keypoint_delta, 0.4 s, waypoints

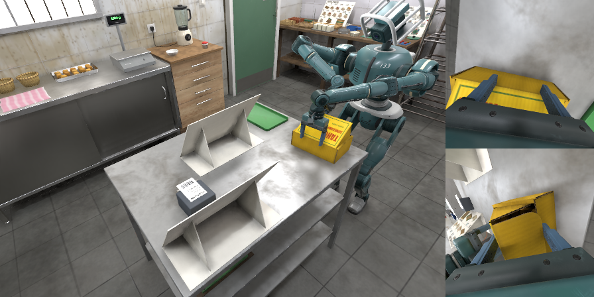R 444 696 1134, -50 73 -47, 53 69 49, 86. L 379 723 1002, -4 100 -5, -69 1 72, 90. Base. Camera 1634, -4 60 80, 100 6 0

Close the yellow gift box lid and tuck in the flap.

R481486491509522502529510512 L502504515513499521508500504 B500500500
